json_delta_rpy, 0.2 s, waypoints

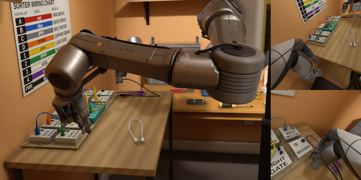R 696 -121 97, 15 17 -97, 77 -64 1, 0, tips 18 40 122, 19 61 123, 7 49 68, -11 47 60. L 299 604 203, -11 -32 -94, -94 34 0, 10, tips 15 -32 134, 16 -70 135, 7 -47 80, -11 -43 71. Base. Camera -271 1233 545, 52 -81 -28, -85 -53 -4

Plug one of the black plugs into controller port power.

{"right": {"position": {"x": 0.3, "y": 10.6, "z": 18.1}, "rotation": {"roll": -5.5, "pitch": 4.5, "yaw": 12.8}, "thumb": {"thumb_x": 3.0, "thumb_y": 28.0, "thumb_z": -14.5}, "index": {"index_x": 6.0, "index_y": -26.0, "index_z": -17.5}, "middle": {"middle_x": 0.0, "middle_y": 0.0, "middle_z": 0.4}, "ring": {"ring_x": 0.0, "ring_y": -0.6, "ring_z": 0.1}}, "left": {"grip": 0.11, "thumb": {"thumb_x": 0.3, "thumb_y": 0.0, "thumb_z": 0.1}, "index": {"index_x": -0.2, "index_y": 0.3, "index_z": -0.1}, "middle": {"middle_x": -0.2, "middle_y": 0.7, "middle_z": 0.4}, "ring": {"ring_x": -0.1, "ring_y": -0.4, "ring_z": 0.5}}}
